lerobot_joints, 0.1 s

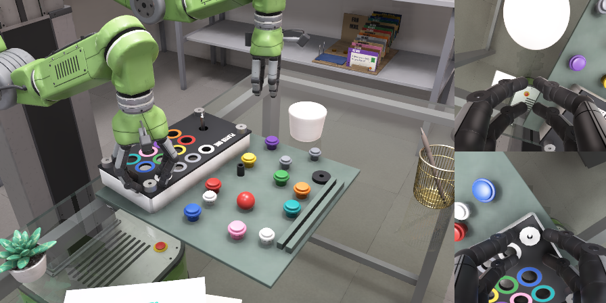R joints -9 -25 60 81 66 -155 -157, 422 -141 68, 0 0 -100, -61 -79 0, 31, tips 19 -23 147, 18 23 147, -18 23 146, -18 -24 147. L joints 4 -25 84 53 122 146 -132, 469 225 110, 0 0 -100, 35 -94 0, 5, tips 19 11 147, 18 -11 147, -18 -11 147, -18 11 146. Torso joints 654. Base. Camera 912 -600 551, -47 69 -55, 84 55 -2
{"right_j1.pos": -9.3, "right_j2.pos": -25.3, "right_j3.pos": 59.9, "right_j4.pos": 80.9, "right_j5.pos": 65.9, "right_j6.pos": -154.7, "right_j7.pos": -156.9, "right_grip.pos": 24, "right_thumb_x.pos": 18.6, "right_thumb_y.pos": -23.5, "right_thumb_z.pos": 146.9, "right_index_x.pos": 18.4, "right_index_y.pos": 23.3, "right_index_z.pos": 146.5, "right_middle_x.pos": -18.4, "right_middle_y.pos": 23.3, "right_middle_z.pos": 146.5, "right_ring_x.pos": -18.4, "right_ring_y.pos": -23.9, "right_ring_z.pos": 146.6, "left_j1.pos": 4.1, "left_j2.pos": -25.1, "left_j3.pos": 84.3, "left_j4.pos": 52.6, "left_j5.pos": 121.7, "left_j6.pos": 145.7, "left_j7.pos": -132.1, "left_grip.pos": 4, "left_thumb_x.pos": 18.9, "left_thumb_y.pos": 10.6, "left_thumb_z.pos": 146.8, "left_index_x.pos": 18.4, "left_index_y.pos": -10.6, "left_index_z.pos": 146.6, "left_middle_x.pos": -18.4, "left_middle_y.pos": -11.0, "left_middle_z.pos": 146.5, "left_ring_x.pos": -18.4, "left_ring_y.pos": 10.9, "left_ring_z.pos": 146.2, "t1.pos": 654.4, "forward.pos": 0.0, "left.pos": 0.0, "turn_left.pos": 0.0}

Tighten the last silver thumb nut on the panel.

{"right_j1.pos": -9.3, "right_j2.pos": -25.2, "right_j3.pos": 59.7, "right_j4.pos": 81.0, "right_j5.pos": 65.8, "right_j6.pos": -154.6, "right_j7.pos": -156.9, "right_grip.pos": 16, "right_thumb_x.pos": 18.6, "right_thumb_y.pos": -17.5, "right_thumb_z.pos": 146.9, "right_index_x.pos": 18.4, "right_index_y.pos": 18.3, "right_index_z.pos": 146.5, "right_middle_x.pos": -18.4, "right_middle_y.pos": 18.3, "right_middle_z.pos": 146.5, "right_ring_x.pos": -18.4, "right_ring_y.pos": -18.9, "right_ring_z.pos": 146.6, "left_j1.pos": 4.1, "left_j2.pos": -25.1, "left_j3.pos": 84.3, "left_j4.pos": 52.5, "left_j5.pos": 121.7, "left_j6.pos": 145.7, "left_j7.pos": -132.1, "left_grip.pos": 4, "left_thumb_x.pos": 18.8, "left_thumb_y.pos": 10.6, "left_thumb_z.pos": 146.9, "left_index_x.pos": 18.4, "left_index_y.pos": -10.6, "left_index_z.pos": 146.5, "left_middle_x.pos": -18.4, "left_middle_y.pos": -11.1, "left_middle_z.pos": 146.5, "left_ring_x.pos": -18.4, "left_ring_y.pos": 10.5, "left_ring_z.pos": 146.8, "t1.pos": 654.4, "forward.pos": 0.1, "left.pos": -0.1, "turn_left.pos": 0.0}
